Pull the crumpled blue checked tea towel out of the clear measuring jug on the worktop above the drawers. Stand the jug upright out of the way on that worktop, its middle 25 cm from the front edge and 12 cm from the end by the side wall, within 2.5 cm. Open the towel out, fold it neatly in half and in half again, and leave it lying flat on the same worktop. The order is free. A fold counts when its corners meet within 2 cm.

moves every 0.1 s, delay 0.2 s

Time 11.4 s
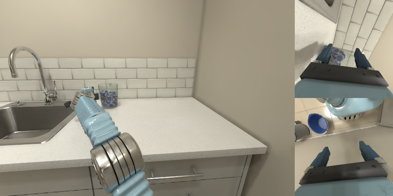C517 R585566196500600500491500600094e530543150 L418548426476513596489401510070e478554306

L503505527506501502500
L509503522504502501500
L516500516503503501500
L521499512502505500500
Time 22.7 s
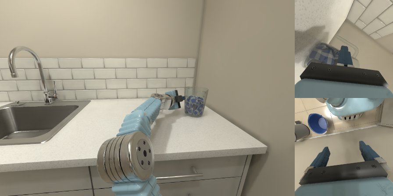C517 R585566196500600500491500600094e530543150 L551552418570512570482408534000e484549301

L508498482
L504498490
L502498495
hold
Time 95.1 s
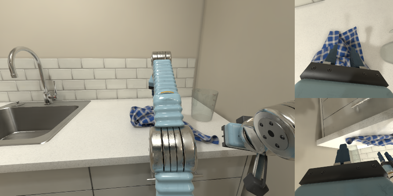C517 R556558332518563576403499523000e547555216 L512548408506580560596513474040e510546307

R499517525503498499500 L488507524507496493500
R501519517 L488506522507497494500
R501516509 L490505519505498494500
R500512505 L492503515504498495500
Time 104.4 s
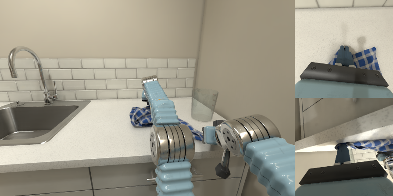C517 R555568348515558580402500518000e547561225 L504563431502571570598512485003e512550315

L491461480503508516500
L491460479505510516500
L491460479505511516500
L491460479505511516500
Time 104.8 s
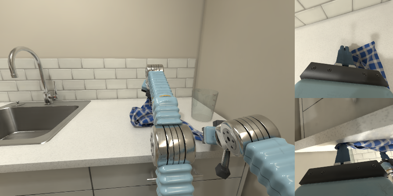C517 R555568348515558580402500518000e547561225 L501549423493568573591535477003e511547311

L491462479504511516500
L491465478503511516500
L490472479501510516500
L489479479499510516500
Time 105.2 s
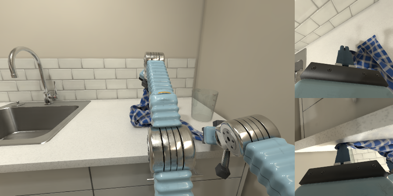C517 R555568348515558580402500518000e547561225 L497534415490562578576556466003e508545305

L488485479498510517500
L488488478497510517500
L488490478496510517500
L488491478496510517500
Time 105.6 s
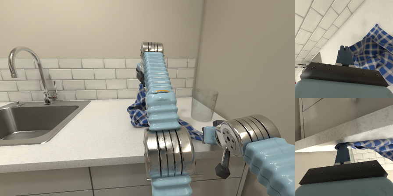C517 R555568348515558580402500518000e547561225 L492527407487560579555570455003e506544301

L488491478496510517500
L488490477495510516500
L488490478495509516500
L487490478495509517500
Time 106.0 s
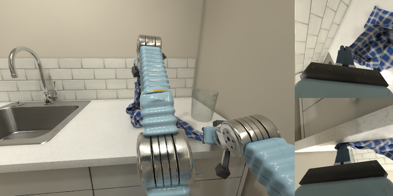C517 R555568348515558580402500518000e547561225 L488524398483561577531578445003e504542295

L488490478495510517500
L487491478494510516500
L488493478493510516500
L487495478492509515500
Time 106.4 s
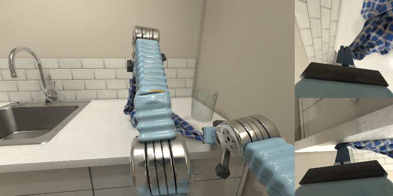C517 R555568348515558580402500518000e547561225 L483520390479563575504577437003e502542292

L487500478491509514500
L487505479490509514500
L487509480488510513500
L487510480487510512500
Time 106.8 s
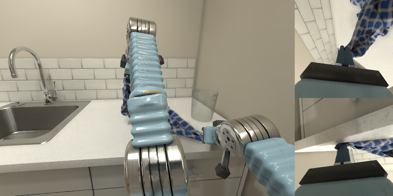C517 R555568348515558580402500518000e547561225 L478521381476567571480568429003e500542288

L487511479487510511500
L487511478487510511500
L486511478487511511500
L487511479487511510500
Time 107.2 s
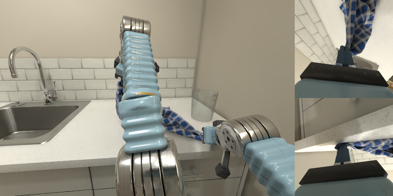C517 R555568348515558580402500518000e547561226 L472525373474574562459549423003e498542285

L486511478487512509500
L487511479486512508500
L486511478486512508500
L487511477486512508500
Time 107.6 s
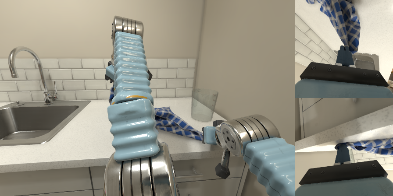C517 R555568348515558580402500518000e547561226 L467530365473581552441529425003e495542282

L487511478487513507500
L488510480488512505500
L491508484491509504500
L494504489494506503500
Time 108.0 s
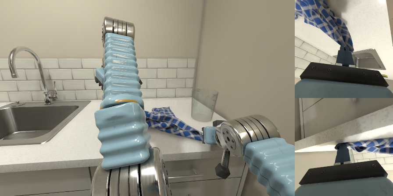C517 R555568348515558580402500518000e547561226 L462535357473587542426510433003e492542280

L497501494
L499500498498501500500
L500499499499500500500
hold
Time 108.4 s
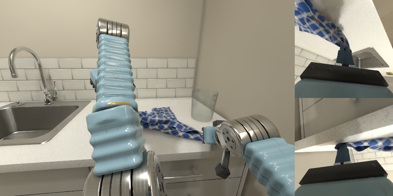C517 R555568348515558580402500518000e547561226 L460537354473588538422504437003e491543279

hold
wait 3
L496502495498501501500
L491506490496503501500
L483512483493507502500
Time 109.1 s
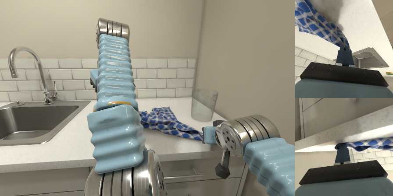C517 R555568348515558580402500518000e547561226 L460537354473589537422503437003e491543279

L477517477490510503500
L471521472488512503500
L470523471487513502500
L469524471487514501500
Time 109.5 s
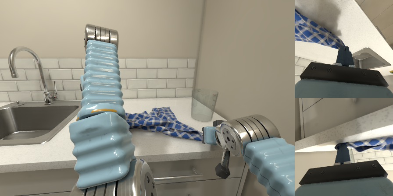C517 R555568348515558580402500518000e547561226 L451544346474592529415493448003e486544273

L469524474488514501500e487505489
L469523478489513500500e491504493
L470522483491513499500e488505497
L473520488493512498500
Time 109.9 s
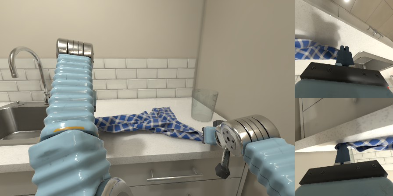C517 R555568348515558580402500518000e547561226 L438555335478596518407485467003e480547268

L475518492496512497500e483509500
L479514497501510495500e485508500
L483512501506508492500e484509498
L488510503509506492500e483511494
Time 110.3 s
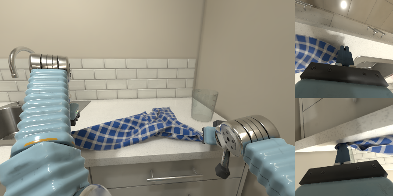C517 R555568348515558580402500518000e548561226 L428563332485598516402488484003e473550268

L493510504509505493531
L497510503506503495500
L499508502
L500504500
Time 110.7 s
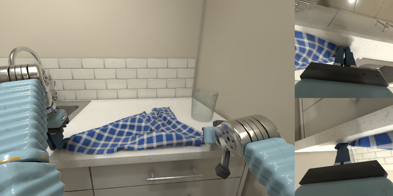C517 R555568348515558580402500518000e548561226 L424567334497596527400499491024e467554265

L500499499
L500490497
L501482496
L501474495
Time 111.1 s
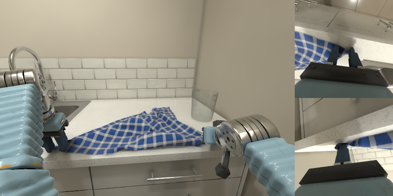C517 R555568348515558580402500518000e548561226 L424568334497596527400500490034e467554265

L501471495
L501475496
L501482497
L500490498
